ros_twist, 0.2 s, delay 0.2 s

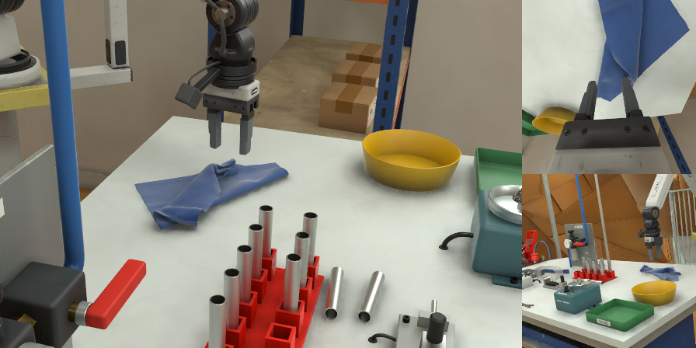R 435 249 987, 0 1 -100, -82 -57 -1, 36. Camera 1230 -190 1374, -77 48 -43, 51 86 4

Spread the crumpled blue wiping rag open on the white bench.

twist: {linear: {x: -0.031, y: 0.013, z: -0.018}, angular: {x: 0.01, y: 0.00, z: 0.86}}
gripper: {position: 0.059}
